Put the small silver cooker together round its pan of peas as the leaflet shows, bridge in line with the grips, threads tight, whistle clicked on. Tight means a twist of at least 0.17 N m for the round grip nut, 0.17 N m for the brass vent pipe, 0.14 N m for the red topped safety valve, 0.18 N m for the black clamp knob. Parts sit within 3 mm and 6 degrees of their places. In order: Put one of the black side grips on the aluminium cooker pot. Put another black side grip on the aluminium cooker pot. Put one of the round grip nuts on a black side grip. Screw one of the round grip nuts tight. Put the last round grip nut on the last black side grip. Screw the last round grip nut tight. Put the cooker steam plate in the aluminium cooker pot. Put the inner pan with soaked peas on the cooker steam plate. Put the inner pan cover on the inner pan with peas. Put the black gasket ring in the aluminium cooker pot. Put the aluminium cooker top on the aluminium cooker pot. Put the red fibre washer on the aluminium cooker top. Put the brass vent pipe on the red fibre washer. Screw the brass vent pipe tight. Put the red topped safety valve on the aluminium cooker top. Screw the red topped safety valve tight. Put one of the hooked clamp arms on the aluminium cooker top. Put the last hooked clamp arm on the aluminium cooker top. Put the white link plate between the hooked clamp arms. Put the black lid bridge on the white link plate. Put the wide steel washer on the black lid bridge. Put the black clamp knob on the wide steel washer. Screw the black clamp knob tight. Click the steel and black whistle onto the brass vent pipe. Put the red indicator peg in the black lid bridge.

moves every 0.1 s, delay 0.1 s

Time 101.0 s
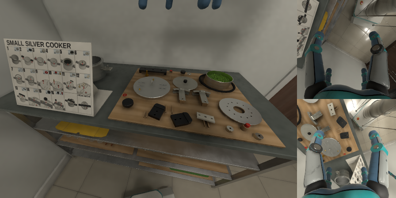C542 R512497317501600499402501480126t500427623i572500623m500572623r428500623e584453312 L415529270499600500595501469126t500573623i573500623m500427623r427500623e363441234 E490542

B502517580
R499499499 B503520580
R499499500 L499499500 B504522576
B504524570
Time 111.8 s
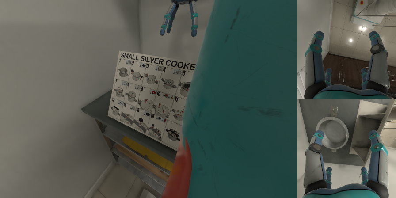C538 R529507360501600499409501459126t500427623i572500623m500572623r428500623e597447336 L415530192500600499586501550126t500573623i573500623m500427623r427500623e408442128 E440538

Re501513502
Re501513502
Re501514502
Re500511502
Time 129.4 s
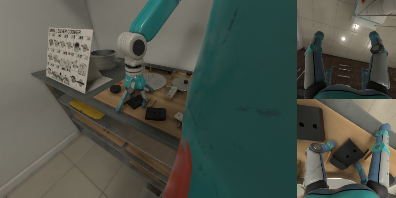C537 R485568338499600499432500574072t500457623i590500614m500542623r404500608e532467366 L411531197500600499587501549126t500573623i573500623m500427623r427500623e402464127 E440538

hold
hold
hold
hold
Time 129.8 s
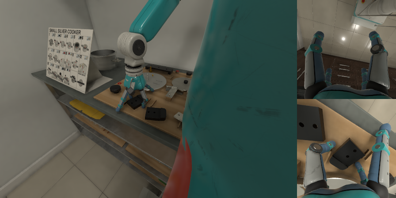C537 R485568338499600499432500574072t500457623i590500614m500542623r404500608e532467366 L411531197500600499587501549126t500573623i573500623m500427623r427500623e402464127 E440538

hold
hold
hold
hold
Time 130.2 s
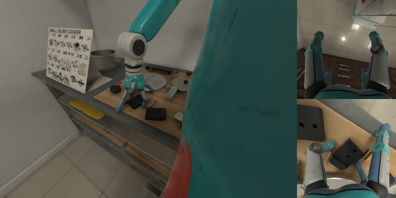C537 R485568338499600499432500574072t500457623i590500614m500542623r404500608e532467366 L411531197500600499587501549126t500573623i573500623m500427623r427500623e402464127 E440538

hold
Rm500504500
hold
hold
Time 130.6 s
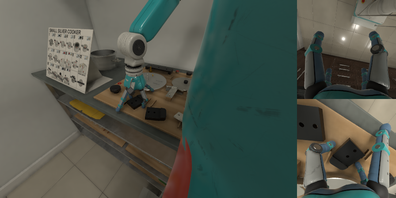C537 R485568338499600499432500574072t500457623i590500614m500543623r404500608e532467366 L411531197500600499587501549126t500573623i573500623m500427623r427500623e402464127 E440538

hold
Rt500501501i506500495m500502501
R501498500t500505500m500496500
Rt500505500m500495500
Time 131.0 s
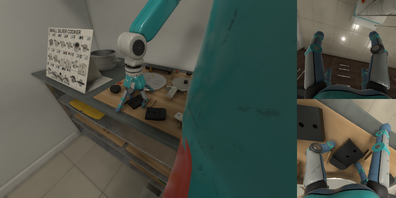C537 R485569338499600499432500574073t500457623i591500613m500544623r404500608e532467366 L411531197500600499587501549126t500573623i573500623m500427623r427500623e402464127 E440538

R501498500t500505500
Rt500505500m500495500
Rt500505500m500495500
Rt500505500m500495500
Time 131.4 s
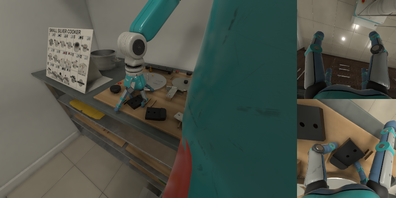C537 R485568338500600499432501574063t500463623i596500609m500539623r404500608e532467366 L411531197500600499587501549126t500573623i573500623m500427623r427500623e402464127 E440538

Rt500505500m500495500
Rt500505500m500495500
Rt500505500m500495500
Rt500505498m500493498
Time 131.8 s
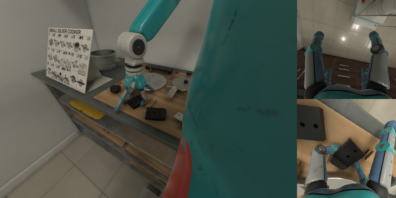C537 R485568338500600499432501574052t500469623i596500609m500534623r404500608e532467366 L411531197500600499587501549126t500573623i573500623m500427623r427500623e402464127 E440538

Rt500514495i498500502m500479493r504500503
Rt500523489i495500504m500467484r505500504
Rt500524488i493500506m500465482r505500504
Rt500525488m500465482r505500504
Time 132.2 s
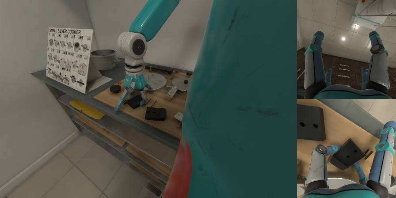C537 R485568338500600499432501574049t500471623i594500610m500532623r407500611e532467366 L411531197500600499587501549126t500573623i573500623m500427623r427500623e402464127 E440538

Ri495500504r505500504
Rt500524489i495500504r506500504
Rr506500504
Ri497500502r506500504
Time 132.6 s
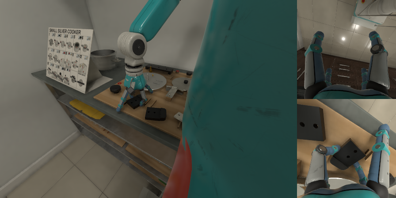C537 R485568338500600499432501574048t500471622i588500616m500532622r412500615e532467366 L411531197500600499587501549126t500573623i573500623m500427623r427500623e402464127 E440538

Rr506500503
R501498499r506500503
Ri499500501r506500503
R501498500i498500501r505500503
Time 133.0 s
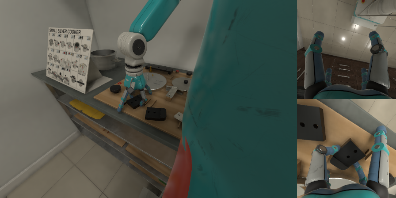C537 R485568338500600499432501574048t500471622i585500618m500532622r420500619e532467366 L411531197500600499587501549126t500573623i573500623m500427623r427500623e402464127 E440538

hold
Ri499500500
R501497500
R501494499
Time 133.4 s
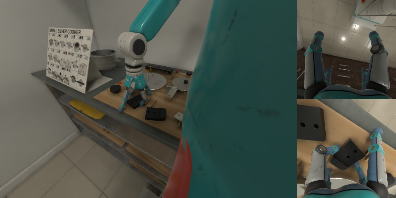C537 R485568338500600499432501574048t500471622i580500621m500532622r424500622e532467366 L411531197500600499587501549126t500573623i573500623m500427623r427500623e402464127 E440538

R501490499
R500486499
R500482499
R500478499
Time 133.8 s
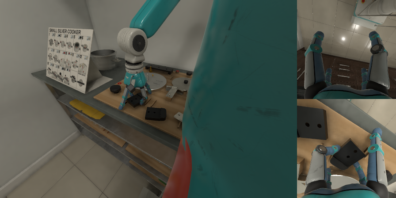C537 R485564338499600499432501574048t500471622i580500621m500532622r424500622e534463366 L411531197500600499587501549126t500573623i573500623m500427623r427500623e402464127 E440538

R500477499
R500480499
R501487500
R501494500
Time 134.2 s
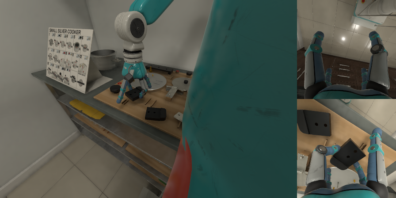C537 R485557338500600499432501574048t500471622i580500621m500532622r424500622e536460366 L411531197500600499587501549126t500573623i573500623m500427623r427500623e402464127 E440538

hold
hold
R501489504500498500500
R502479509500496500500
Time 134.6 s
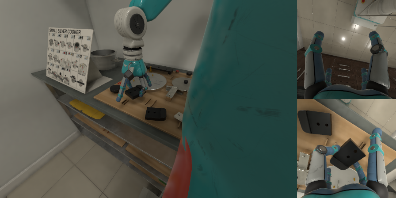C537 R485554338500600499431501573048t500471622i580500621m500532622r424500622e538458365 L411531197500600499587501549126t500573623i573500623m500427623r427500623e402464127 E440538

R504470515500493500500
R506465520500489499500
R506467523500486499500
R507474524500483500500
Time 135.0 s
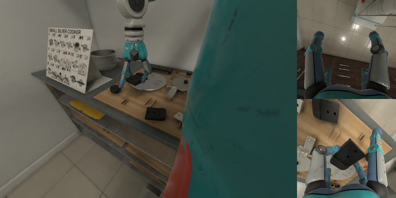C537 R487542345500600499423501564048t500471622i580500621m500532622r424500622e545453364 L411531197500600499587501549126t500573623i573500623m500427623r427500623e402464127 E440538

R507483524500482500500
R506488524500482500500
R505490524500482500500
R505491524501482500500
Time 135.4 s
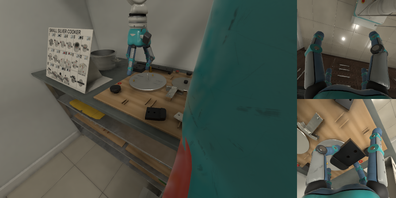C537 R490536356501600498409501541048t500471622i580500621m500532622r424500622e554450362 L411531197500600499587501549126t500573623i573500623m500427623r427500623e402464127 E440538

R504491522501482500500
R504491521500482500500
R504491522500482500500e504496498
R505491524500482500500
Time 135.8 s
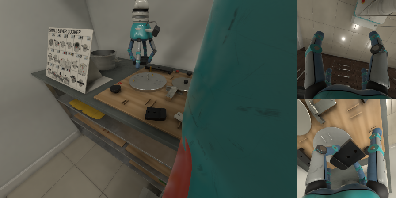C537 R491533365501600499401501515048t500471622i580500621m500532622r424500622e557449361 L411531197500600499587501549126t500573623i573500623m500427623r427500623e402464127 E440538

R506491524501482500500
R506492523501482500500
R504492522500482500500
R504493522500481500500
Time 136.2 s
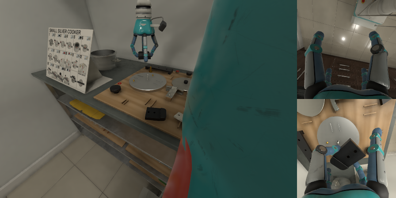C537 R494530376501600500401501488048t500471622i580500621m500532622r424500622e559448361 L411531197500600499587501549126t500573623i573500623m500427623r427500623e402464127 E440538

R504494522500481500500
R503495521500482500500
R501496521500482500500
R501497521501482500500
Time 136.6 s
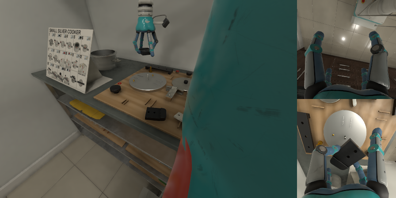C537 R495528385501600499408501461048t500471622i580500621m500532622r424500622e559449361 L411531197500600499587501549126t500573623i573500623m500427623r427500623e402464127 E440538

R501498521501482500500
R501498521500482500500
R500498521500482500500
R499499521500482500500
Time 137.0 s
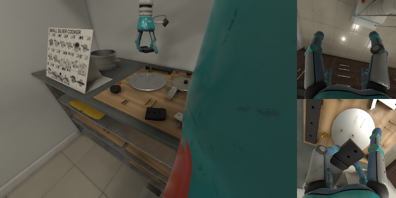C537 R495528395501600500422501438048t500471622i580500621m500532622r424500622e556450362 L411531197500600499587501549126t500573623i573500623m500427623r427500623e402464127 E440538

R500498521501482500500e489501502
R501497519501482500500
R501496515500486500500
R501497511500490500500
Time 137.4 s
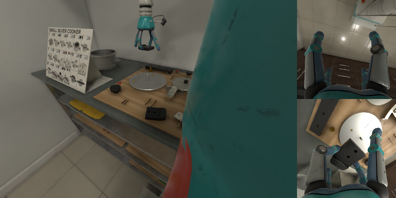C537 R495527403501600500441501419048t500471622i580500621m500532622r424500622e552451363 L411531197500600499587501549126t500573623i573500623m500427623r427500623e402464127 E440538

R500498506500494500500
hold
hold
hold
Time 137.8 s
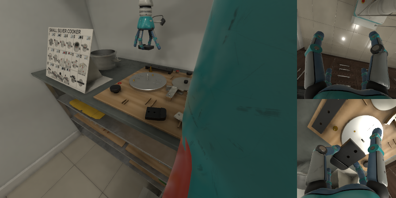C537 R495527405501600500447501415048t500471622i580500621m500532622r424500622e550452363 L411531197500600499587501549126t500573623i573500623m500427623r427500623e402464127 E440538

B502500500
B508500500
R500498500 B516500500
B524500499
